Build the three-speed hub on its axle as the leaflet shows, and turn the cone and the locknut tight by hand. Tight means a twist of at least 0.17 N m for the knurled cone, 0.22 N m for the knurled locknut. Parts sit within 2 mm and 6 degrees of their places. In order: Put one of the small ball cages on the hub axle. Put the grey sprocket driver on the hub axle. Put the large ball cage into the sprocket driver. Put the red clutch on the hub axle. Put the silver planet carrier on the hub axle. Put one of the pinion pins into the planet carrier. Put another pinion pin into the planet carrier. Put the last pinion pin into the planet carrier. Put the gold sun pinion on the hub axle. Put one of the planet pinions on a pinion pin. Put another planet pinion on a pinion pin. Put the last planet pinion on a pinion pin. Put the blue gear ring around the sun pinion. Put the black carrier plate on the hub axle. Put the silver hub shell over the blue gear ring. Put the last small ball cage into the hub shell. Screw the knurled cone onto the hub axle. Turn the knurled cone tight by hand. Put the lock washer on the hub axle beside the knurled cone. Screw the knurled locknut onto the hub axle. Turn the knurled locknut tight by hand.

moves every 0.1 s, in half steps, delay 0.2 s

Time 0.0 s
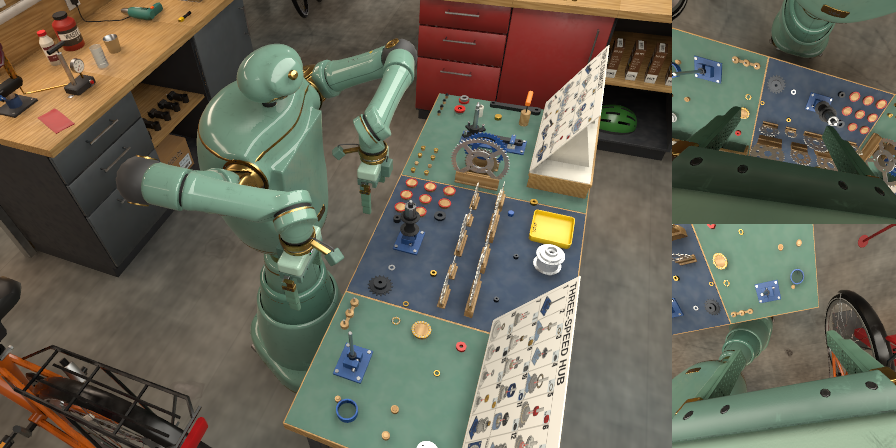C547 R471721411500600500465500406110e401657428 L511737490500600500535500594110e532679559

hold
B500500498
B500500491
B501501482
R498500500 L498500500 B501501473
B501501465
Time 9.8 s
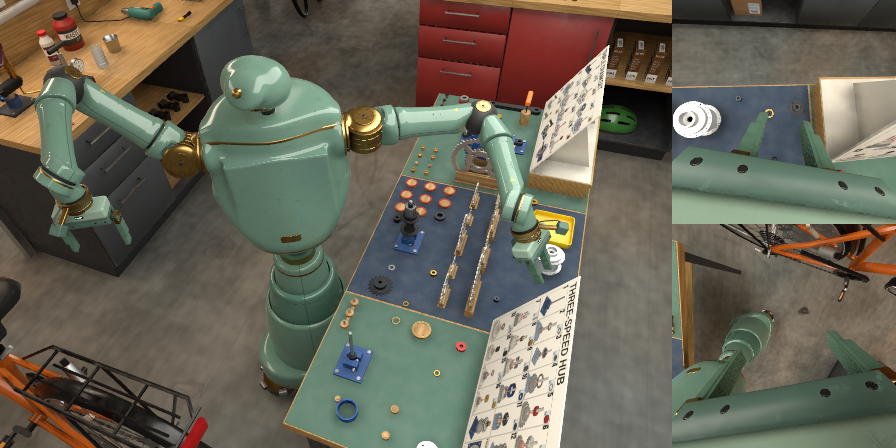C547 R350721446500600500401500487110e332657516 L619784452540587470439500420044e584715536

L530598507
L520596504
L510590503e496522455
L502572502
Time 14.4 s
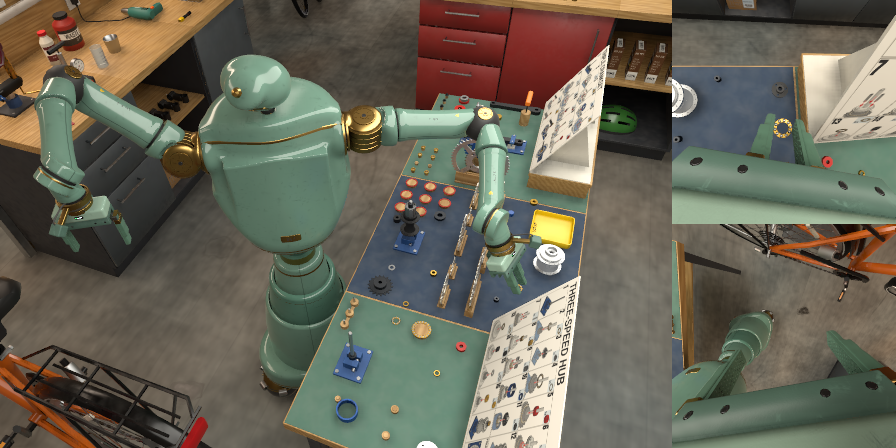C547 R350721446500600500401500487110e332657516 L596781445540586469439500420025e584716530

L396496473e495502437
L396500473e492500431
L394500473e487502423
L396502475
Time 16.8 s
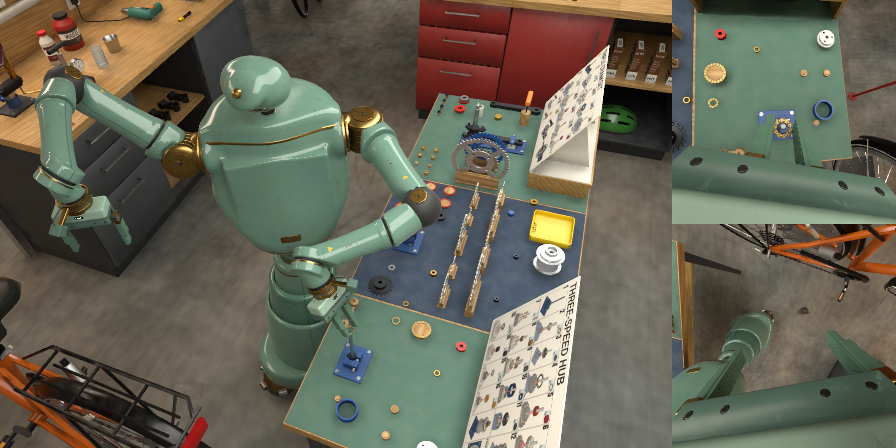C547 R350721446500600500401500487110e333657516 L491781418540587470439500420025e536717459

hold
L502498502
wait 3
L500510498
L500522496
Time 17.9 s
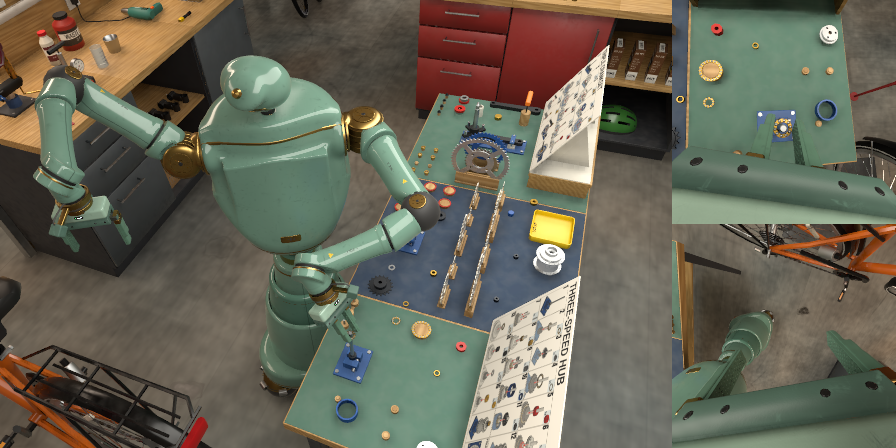C547 R350721446500600500401500487110e333657516 L492789417540587470440501420025e535723459

L498580504
L500568502
L500546502
L500526502
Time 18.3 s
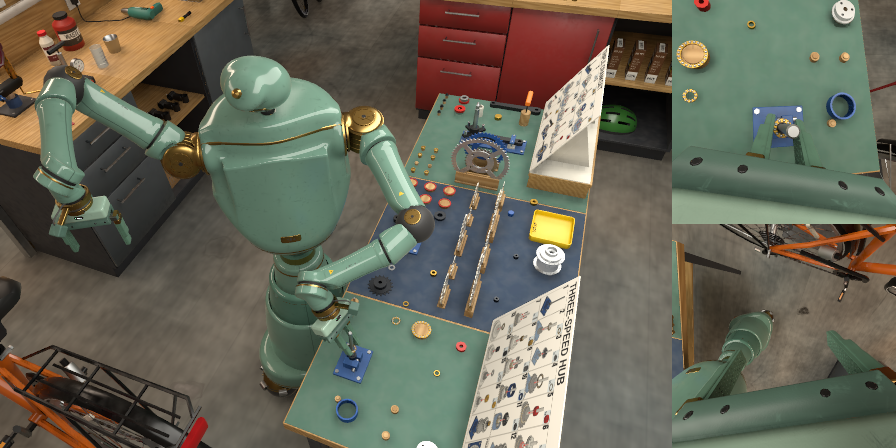C547 R350721446500600500401500487110e333657516 L492806418540587470440501420025e533734460

L500512502
hold
hold
L500498500500500500514
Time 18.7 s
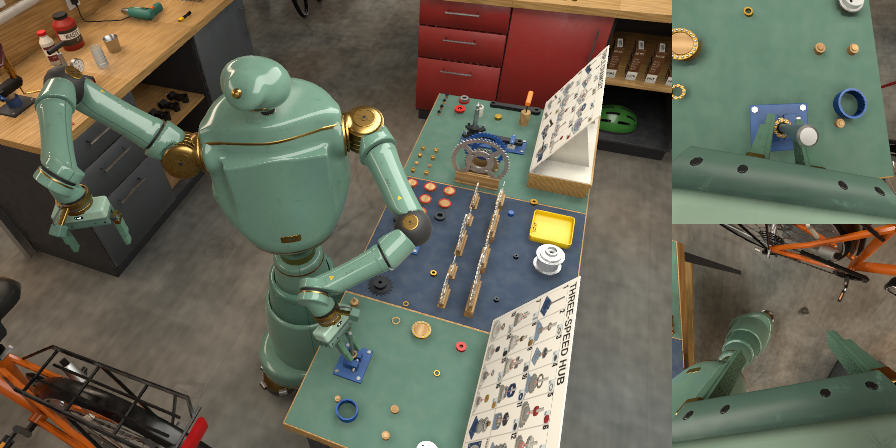C547 R350721446500600500401500487110e333657516 L492810418540587470439500421025e532736461

L500498500500500500511
hold
hold
L500496500
L502472500
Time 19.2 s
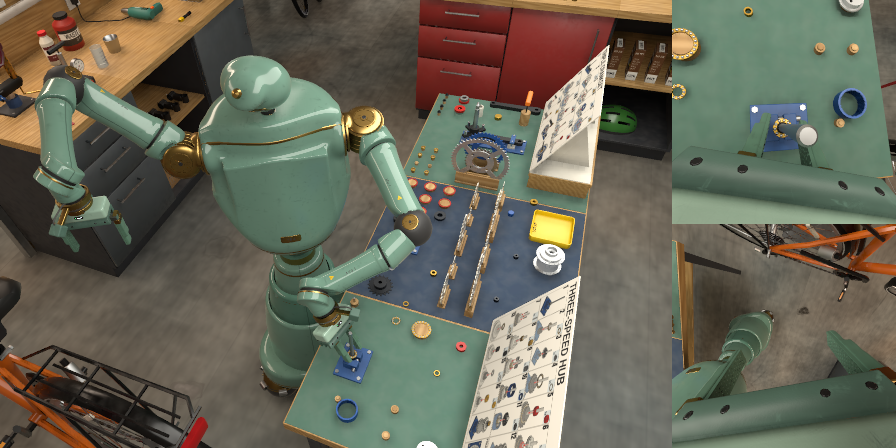C547 R350721446500600500401500487110e333657516 L491810418540587470439500421036e532736461

L502444500
L500418502
L500402502
L500406502
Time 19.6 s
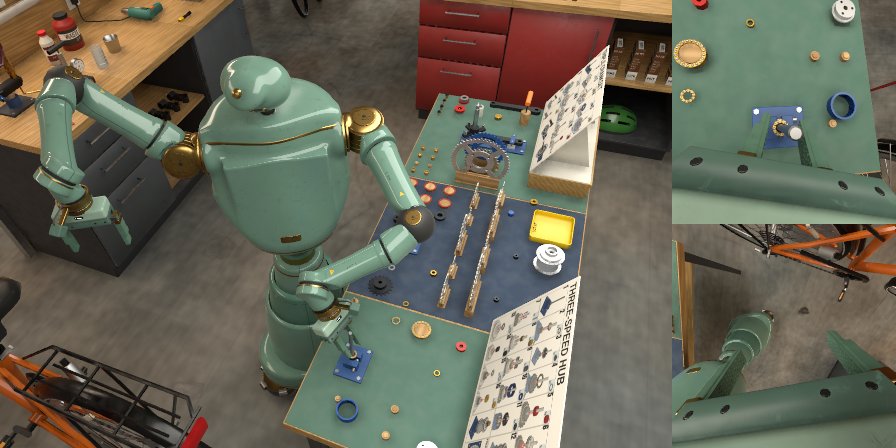C547 R350721446500600500401500487110e333657516 L492798418539587469439500421036e535729460

L501418506502498500522
L506438521502490500500
L513460537502482502500
L519482554502474502500
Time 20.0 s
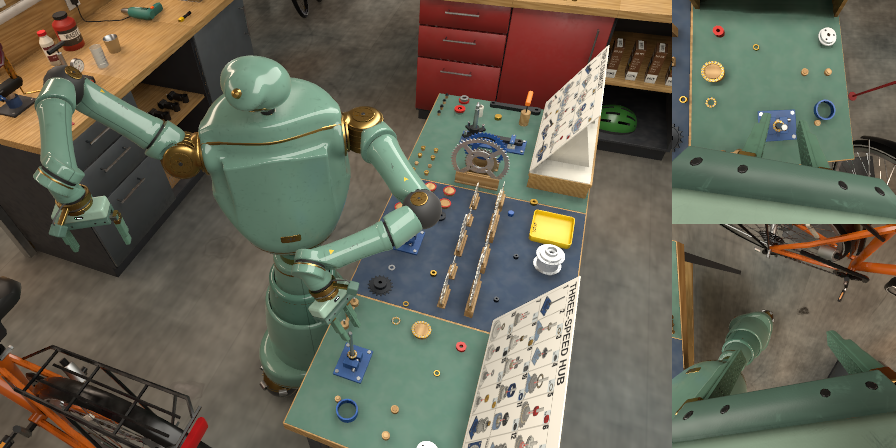C547 R350721446500600500401500487110e333657516 L492781420540587471441500419058e537716459

L522502566504468502500
L524518572504464504500
L526530576504462504500
L527542579504464504500
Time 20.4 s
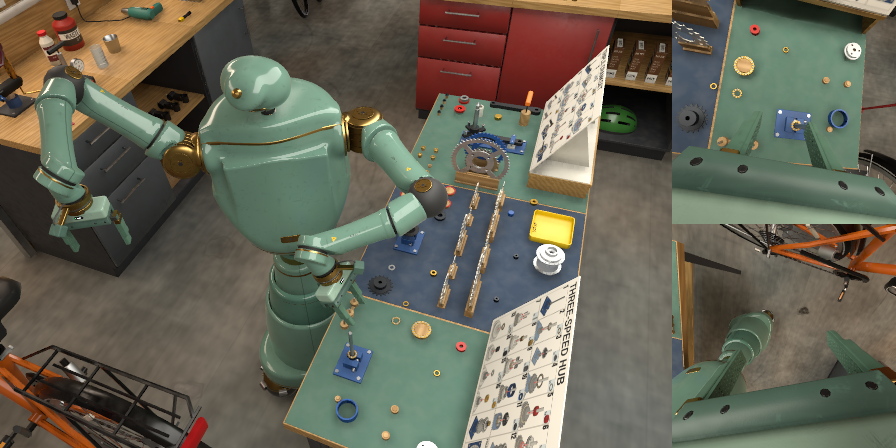C547 R350721446500600500401500487110e333657516 L497780433543588481461499408058e540710461

L525552580502464504500
L523556578502462504500
L523556578502462504500e523536514
L523556578502464504500
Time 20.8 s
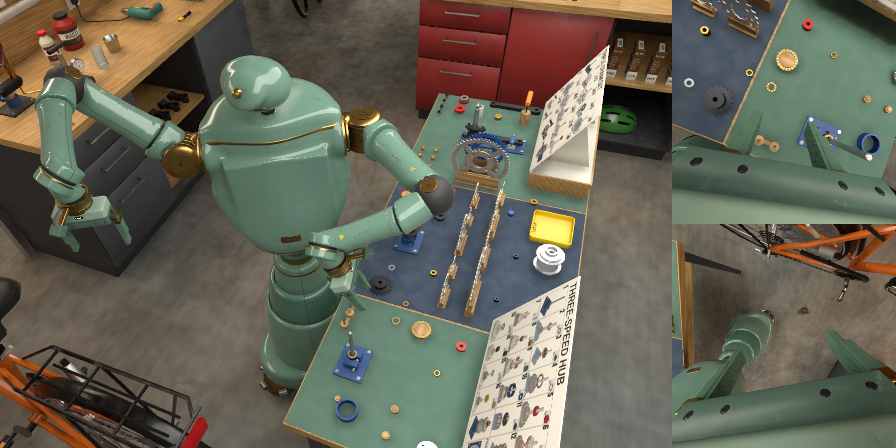C547 R350721446500600500401500487110e333657516 L502791450543590494488499401058e545713463

L524556576501464506500
L524554576501464506500
L522552576500466504500
L518548570500468504500
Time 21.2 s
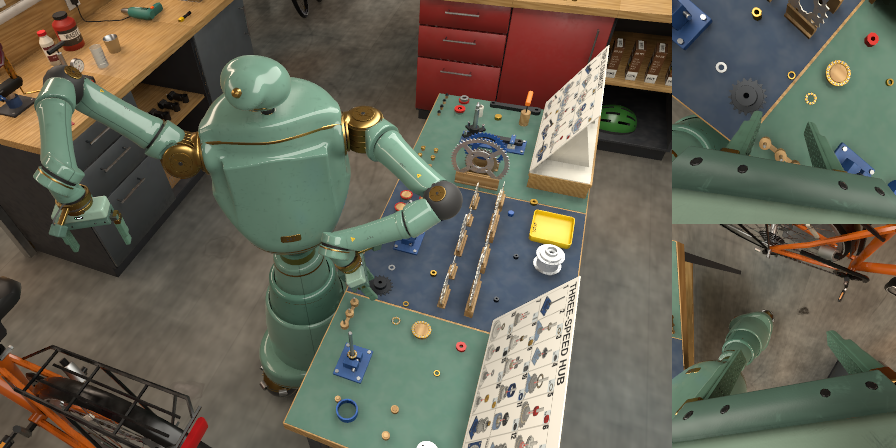C547 R350721446500600500401500487110e332657516 L508803467540592506516500401058e551722467

L517542560500472504500
L512534541500480504500
L506526523500488502500
L501514510
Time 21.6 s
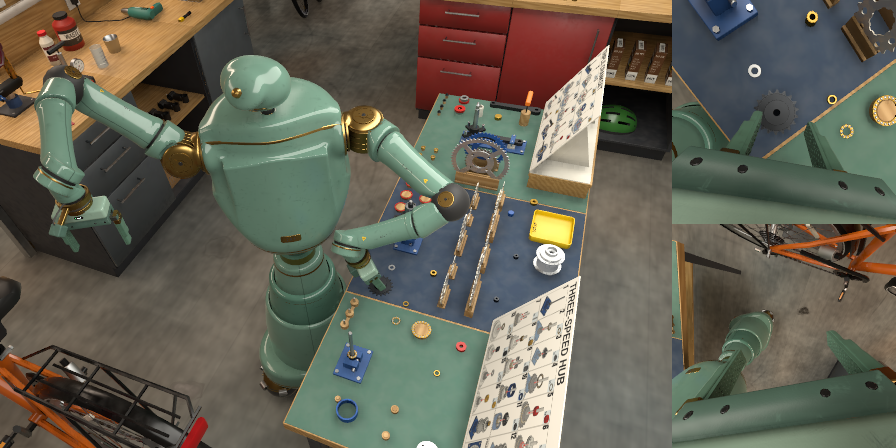C547 R350721446500600500401500487110e332657516 L512813480535593513537500407058e557729473

hold
hold
hold
L502512502
L504524502
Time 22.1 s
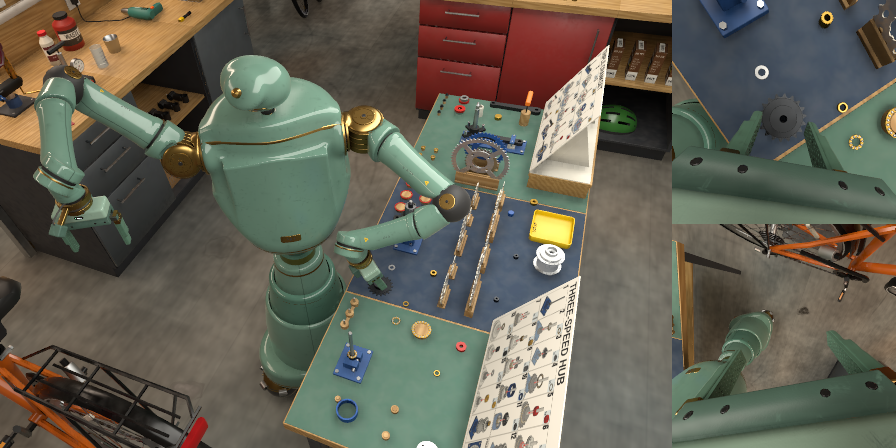C547 R350721446500600500401500487110e332657516 L512815481535593514539500408058e557730474

L502524502
L500520502
L500512500
hold
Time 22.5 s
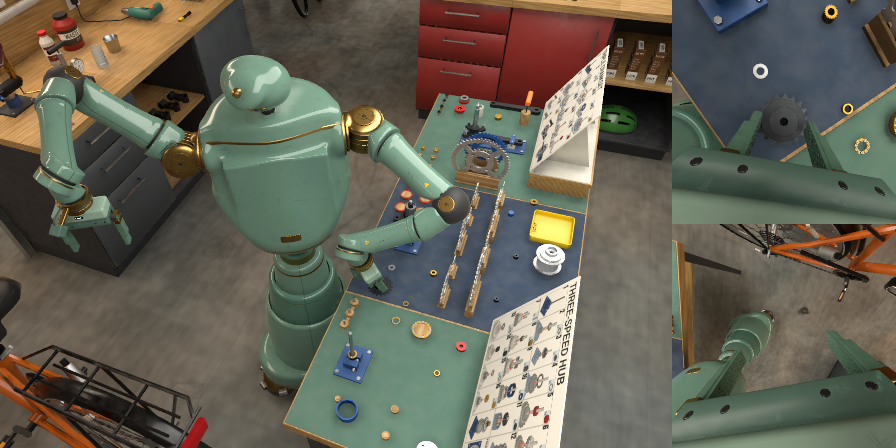C547 R350721446500600500401500487110e332657516 L512820481535593514539500408058e556734474

hold
L500498500500500500475
hold
hold
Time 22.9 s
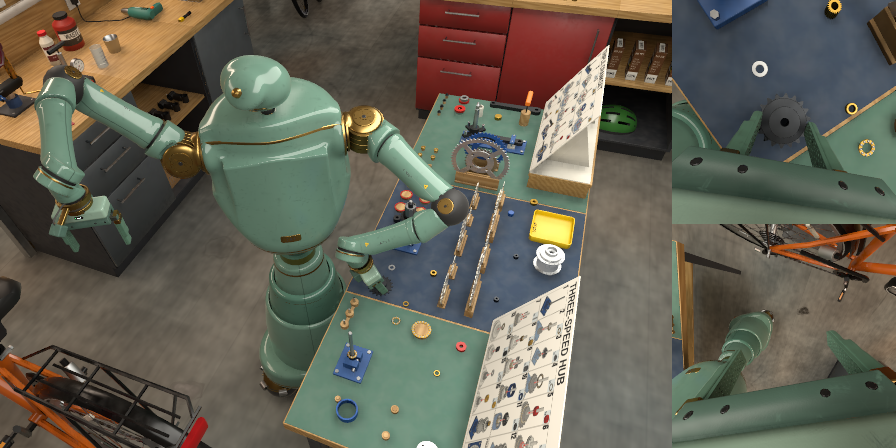C547 R350721446500600500401500487110e332657516 L512820481535593514539500408053e556734474

L500500502
L500498502
L500482502500500500492
L500466500
L500466500
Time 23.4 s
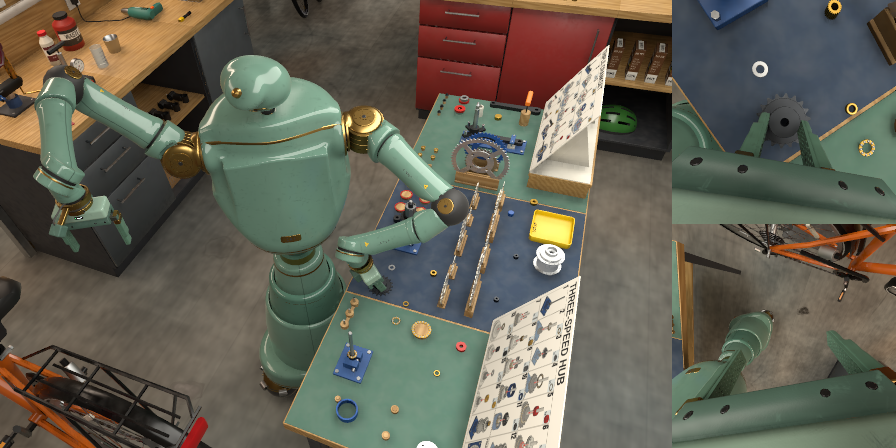C547 R350721446500600500401500487110e332657516 L512819481535593514538500408039e557733474

L500472500
L500482500
hold
hold
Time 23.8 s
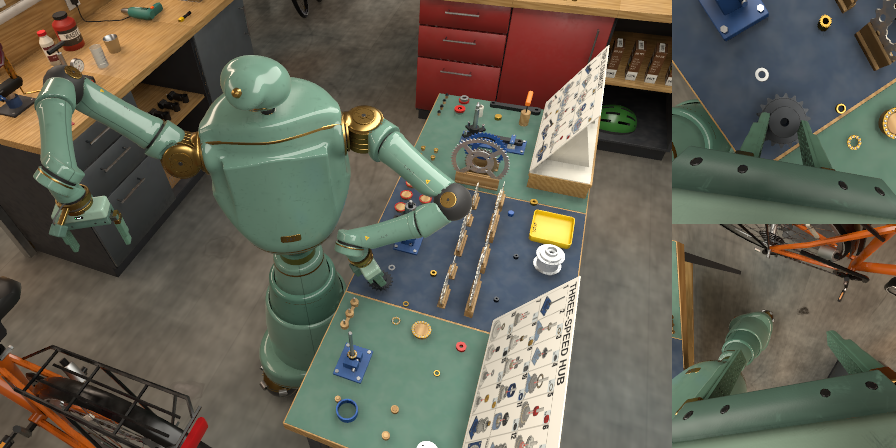C547 R350721446500600500401500487110e332657516 L512813481535593514539500408039e557729474

hold
L497486490500506500500
L492470475500512500500e495484492
L484458454500522500500
L479450438500530500500
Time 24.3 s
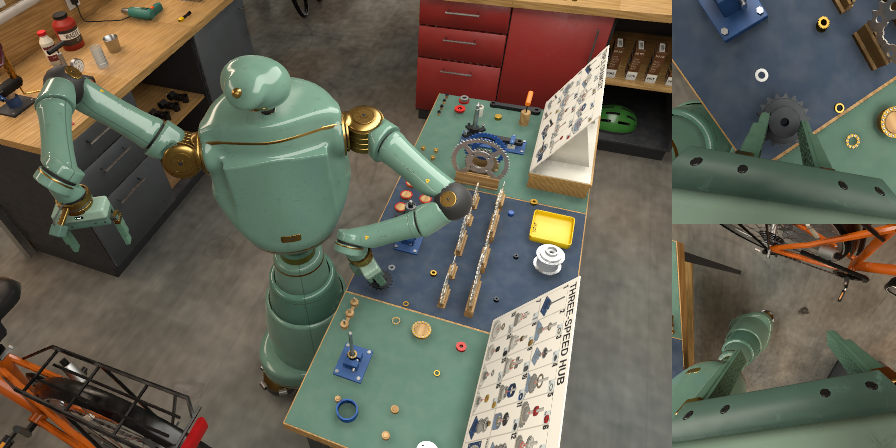C547 R350721446500600500401500487110e332657516 L512811480535593513535500407039e557727473

L476444428500534500500
L473442423500536500500
L473440421500538500500
L473440421498538500500
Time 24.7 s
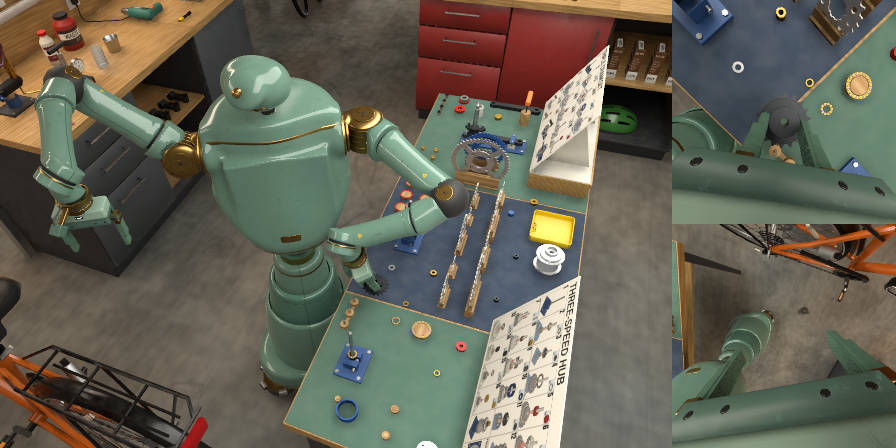C547 R350721446500600500401500487110e332657516 L507800465537593505513500401039e552718467

L475440422498538500500
L475442422500538500500
L473444421500538500500e479486488
L473450423498538500500
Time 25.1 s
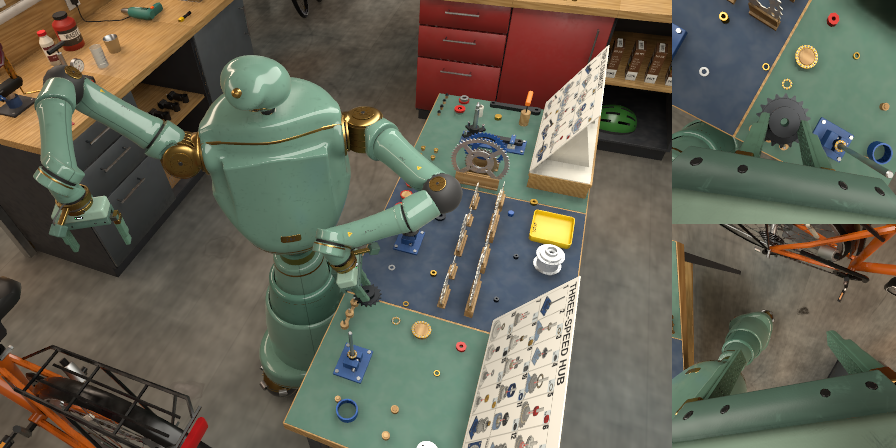C547 R350721446500600500401500487110e332657516 L501787448537593494483501401039e547711464

L473462423498538500500
L473474423498536500500
L476488432498532500500
L481498444498528500500
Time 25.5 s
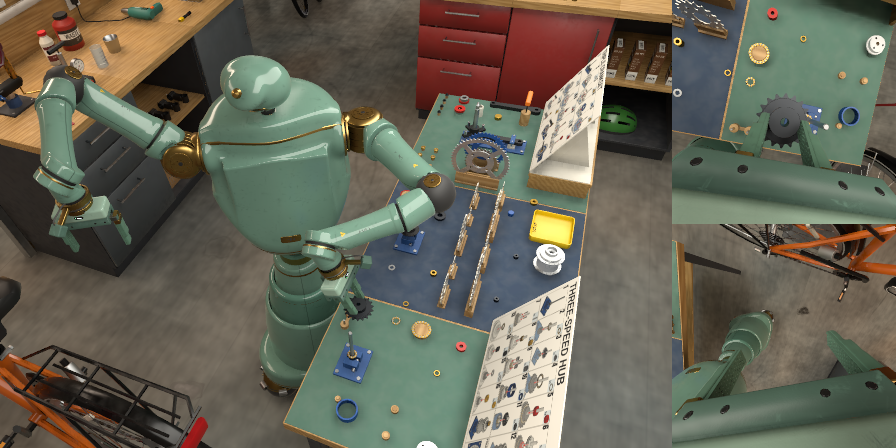C547 R350721446500600500401500487110e333657516 L494777430534593484455501411039e542711461

L487512463498518502500
L492522481498510502500
L497516494
hold
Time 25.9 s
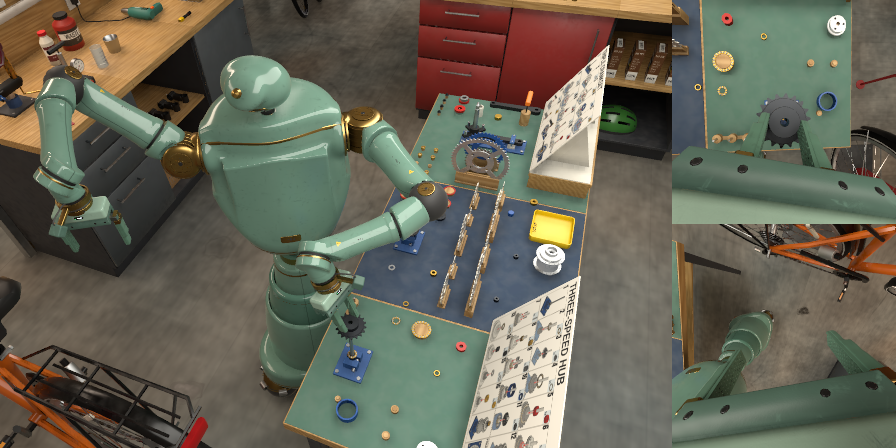C547 R350721446500600500401500487110e332657516 L490778419530593478440500420039e539716460

hold
hold
hold
L500502500
L500506500
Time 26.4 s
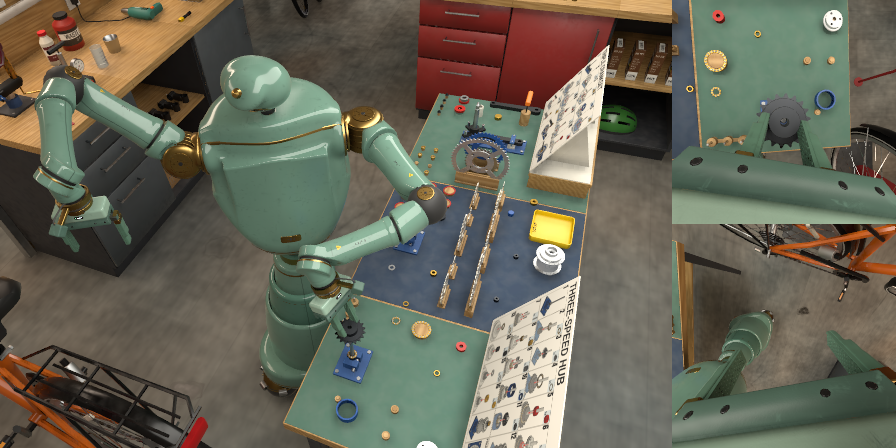C547 R350721446500600500401500487110e332657516 L490779419529593477439500420039e539717460

L500510502
L500514502
hold
hold
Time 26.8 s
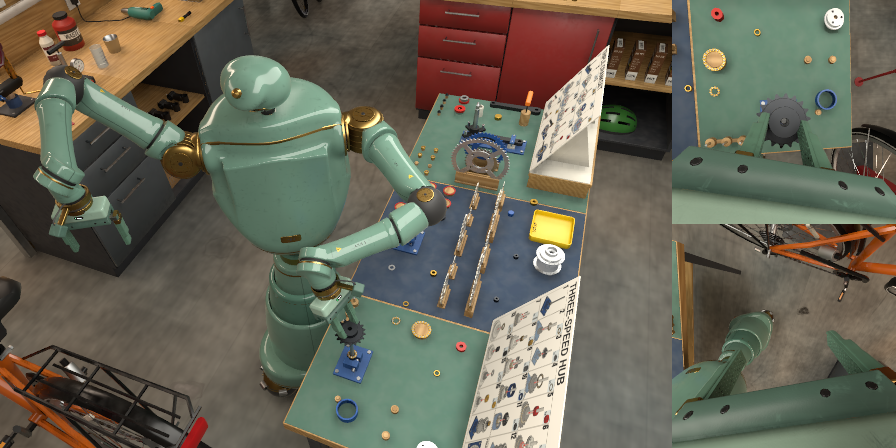C547 R350721446500600500401500487110e332657516 L490782419529593477439500420039e539719460

hold
L500526500
L502554500
L502572502
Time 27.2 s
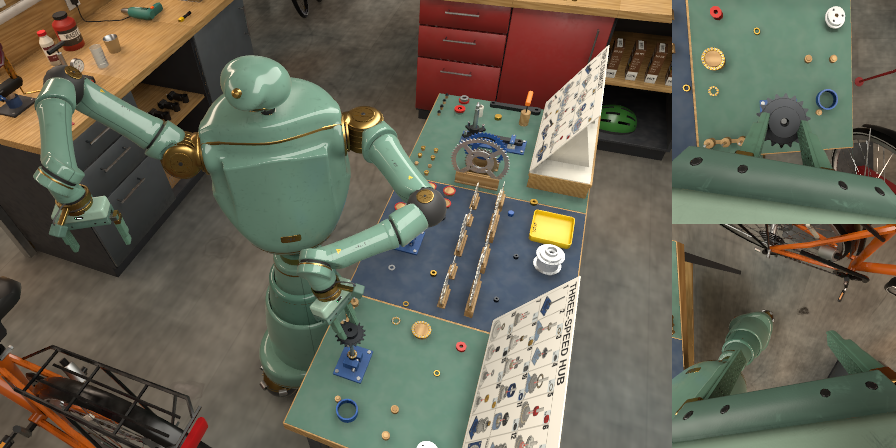C547 R350721446500600500401500487110e332657516 L490785419529593478440500420039e539720460

L502578502
L502572502
L500558502
L500540502
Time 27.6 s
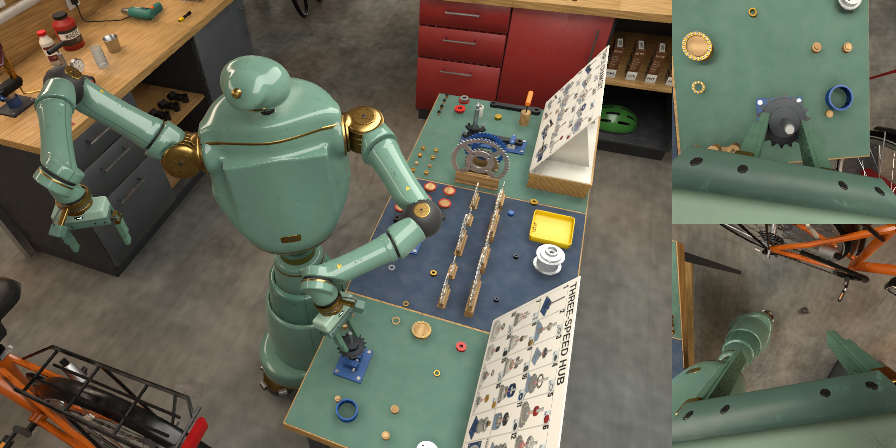C547 R350721446500600500401500487110e332657516 L490801419529593478439500420039e537731461

L500522502
L500510502
hold
hold
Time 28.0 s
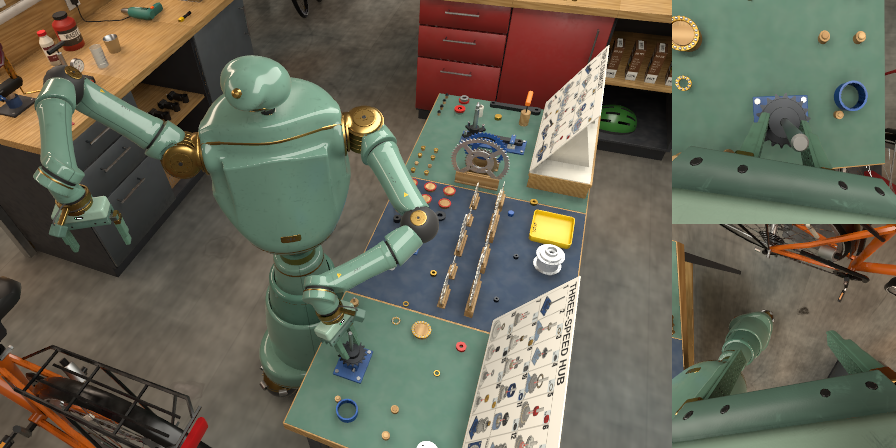C547 R350721446500600500401500487110e332657516 L490807419530593477440500420039e536735462

hold
L500500500500500500514
L500500500500500500511
hold
hold
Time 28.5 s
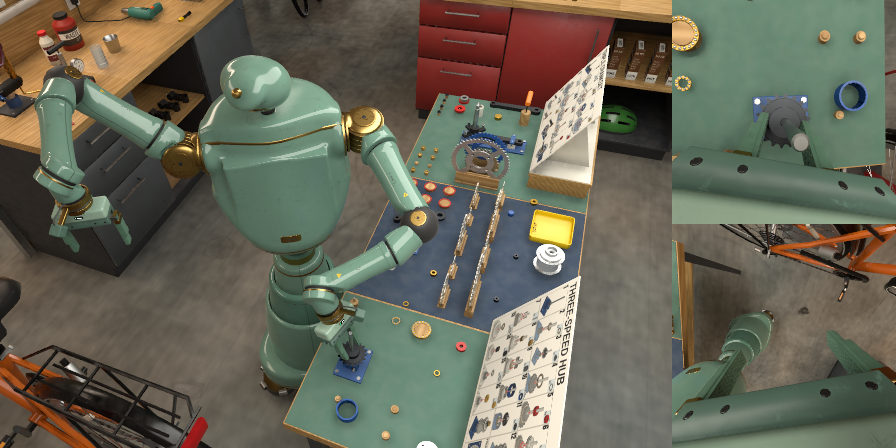C547 R350721446500600500401500487110e332657516 L490807419530593477439500420053e536735462

L500486500
L500460500
L500434500
L500416502
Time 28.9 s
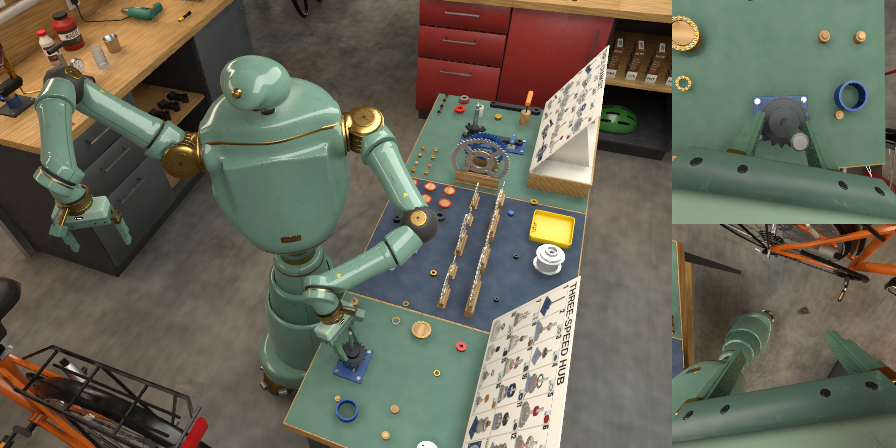C547 R350721446500600500401500487110e332657516 L490805419530593477439500420050e537733461

L500410502
L502418500
L514432505500500498522
L531448515
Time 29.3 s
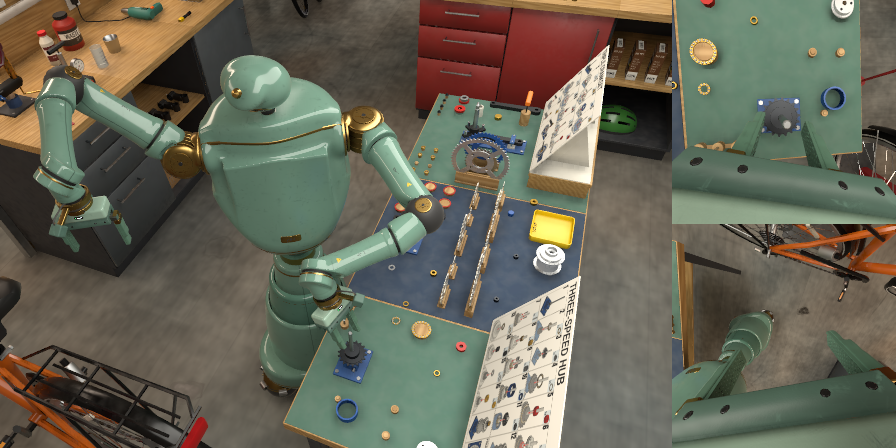C547 R350721446500600500401500487110e332657516 L490787419529593477439499421050e539721460

L548468522498500496500
L560490525e550498530
L564512528498500496500
L562536527498500496500
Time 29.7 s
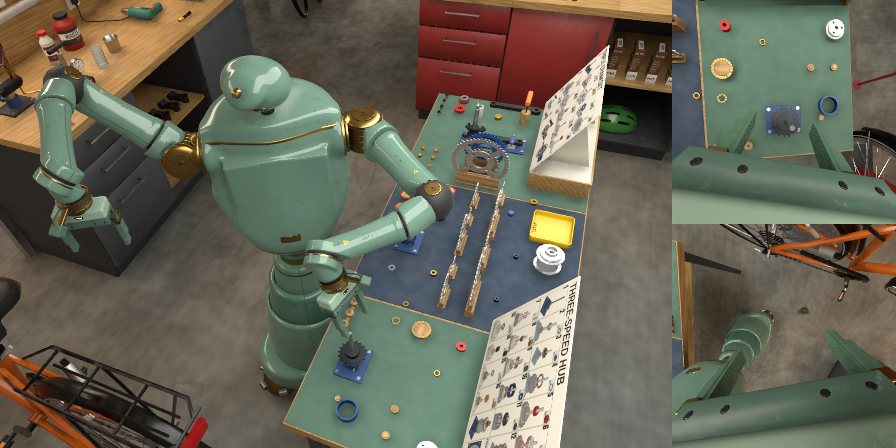C547 R350721446500600500401500487110e332657516 L498777422531592475439499421072e548716465

L562554525498498496500
L566562526497498494500
L568566528497500494500
L568568530496500496500
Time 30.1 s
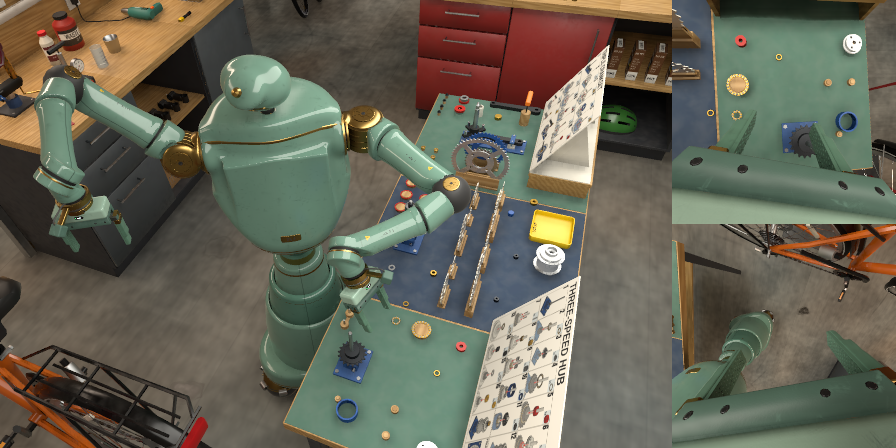C547 R350721446500600500401500487110e332657516 L512786428534590474440500420072e559723474

L570568530496500496500
L570568530496500496500
L564562530496500496500
L556556527496500496500
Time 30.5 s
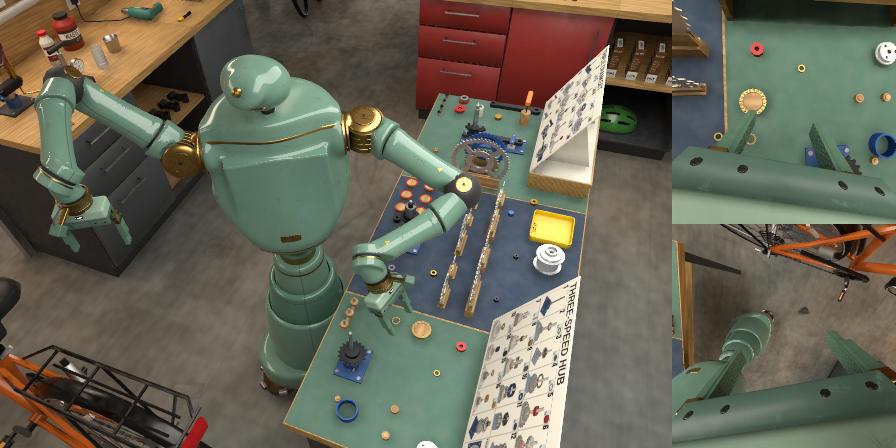C547 R350721446500600500401500487110e332657516 L528802434537588472440500420072e568731485

L542546520
L527534512
L513520507
hold
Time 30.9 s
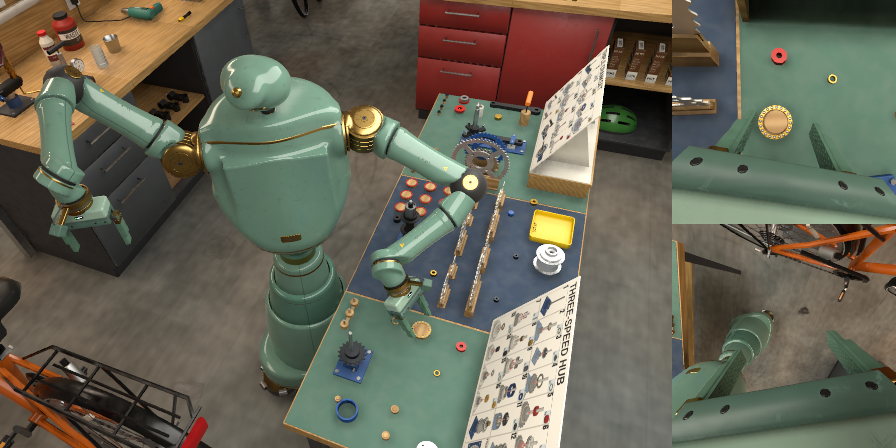C547 R350721446500600500401500487110e332657516 L539814439539587470440500420072e571734493

L502500500498500500500
hold
hold
L500516500
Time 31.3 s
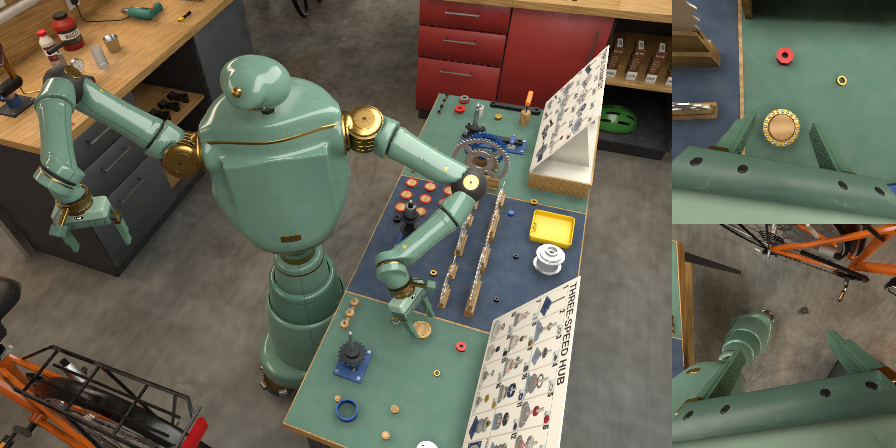C547 R350721446500600500401500487110e332657516 L540815440539587470440500420072e571735493

L500530500
L500522502
hold
hold
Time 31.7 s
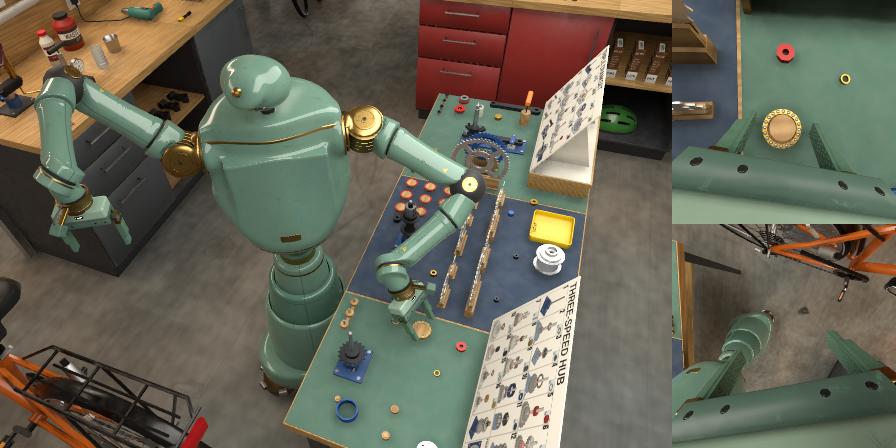C547 R350721446500600500401500487110e332657516 L540820440539587470440500420072e570737493

L500500500
L500500500500500500476
hold
hold
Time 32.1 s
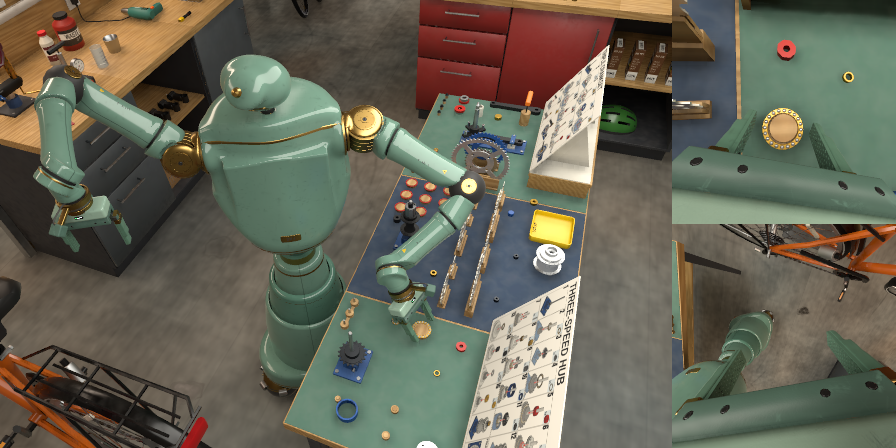C547 R350721446500600500401500487110e332657516 L540820440539587470440500420061e570737493

hold
L500496502
L500482502500500500493
L500466502
L500464500500500500504
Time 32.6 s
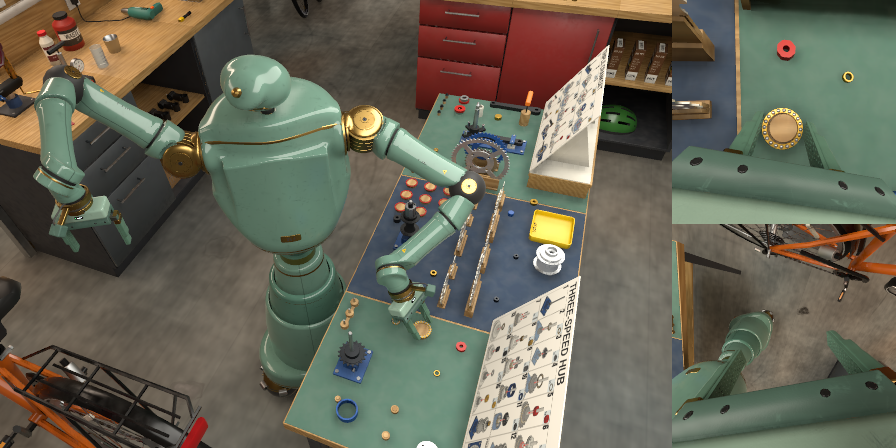C547 R350721446500600500401500487110e332657516 L540819440539587470439500420054e571736493

L500472500
L500484500
hold
hold
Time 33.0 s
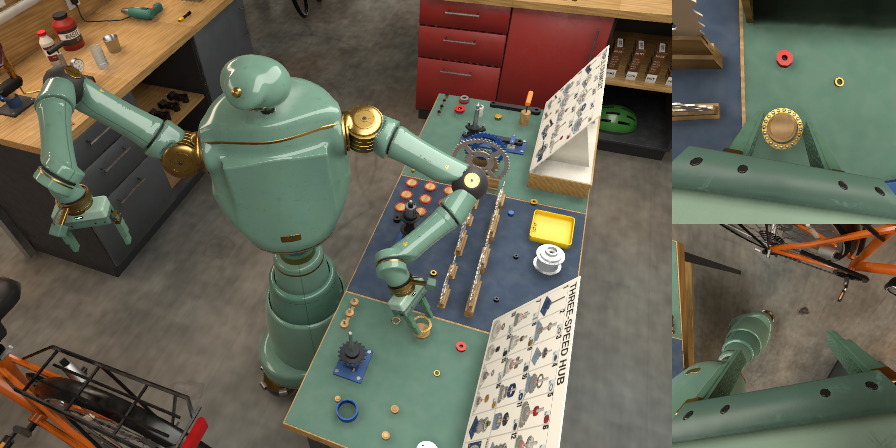C547 R350721446500600500401500487110e332657516 L540813440539587469439499420054e572734494

hold
hold
L490486495500502498500
L477472490500504498500
L460458480500506500500
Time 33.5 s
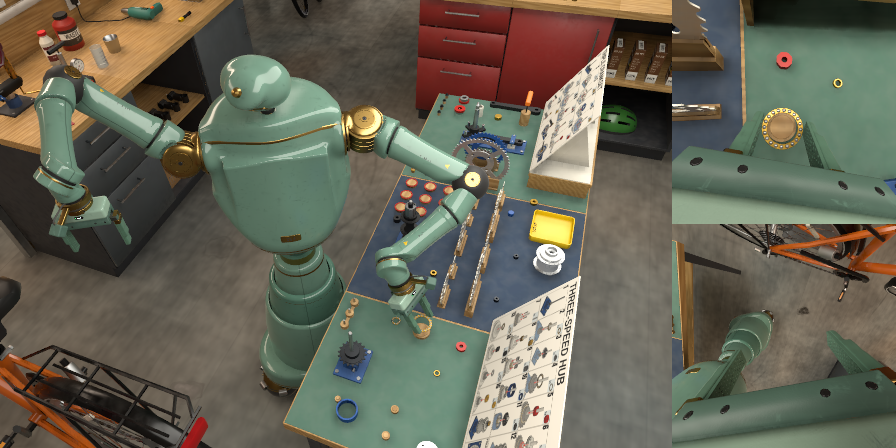C547 R350721446500600500401500487110e332657516 L539811439540587469439500421054e572733493

L444446473500508500500
L434440470502510500500
L429436468500512500500e465472443
L427434466500512500500
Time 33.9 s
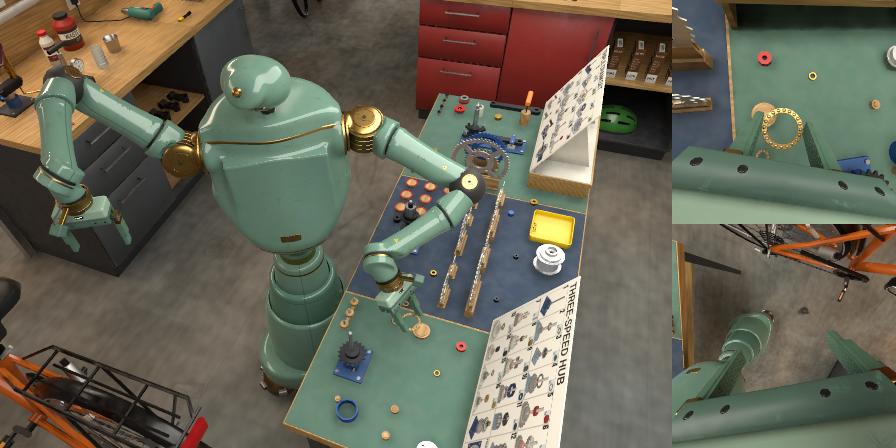C547 R350721446500600500401500487110e332657516 L528800434537587467434500425054e568731485

L427434466500510500500
L427434466500510500500
L427438466500512500500
L429454468500512500500
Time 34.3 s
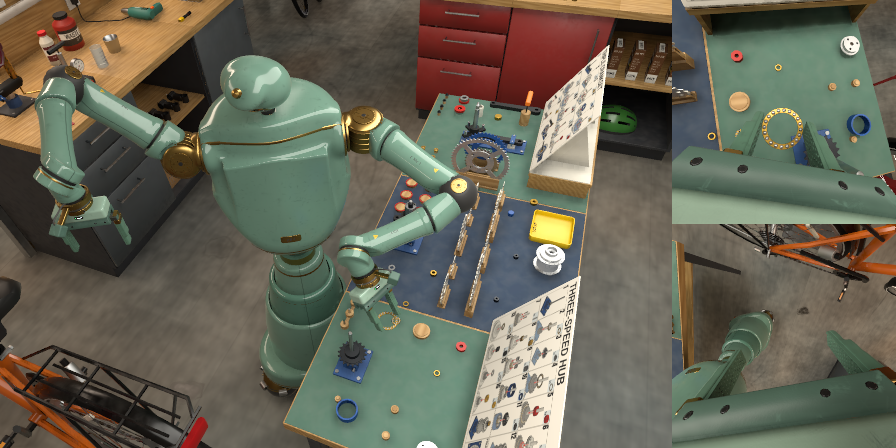C547 R350721446500600500401500487110e333657516 L511785426535587464428500431054e558723473

L431470468500510500500
L436492470500510500500
L448516475500508502500
L469542485498506502500
